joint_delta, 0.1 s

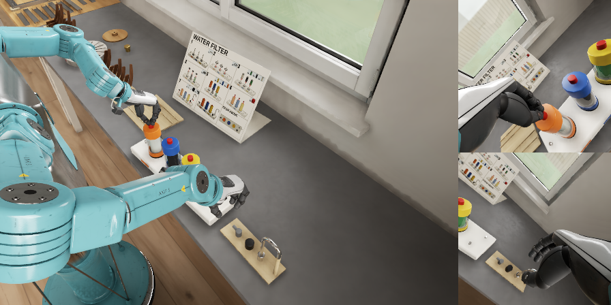R joints 27 116 -50 125 69 -24 41, 358 -464 265, 0 0 -100, 100 -1 0, 33, tips 15 23 124, 24 71 125, 6 71 126. L joints 71 19 -91 117 29 -93 91, 411 7 190, 1 0 -100, -100 9 -1, 0, tips 15 -41 124, 23 -51 125, 6 -57 125. Torso joints 382. Base. Camera 70 -820 948, 44 53 -73, 77 -64 0

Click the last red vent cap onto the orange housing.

R499500501499502500498501t500500500i500501500m500501500 L495499496497500504501500t501495498i499503499m500504499 B500500500
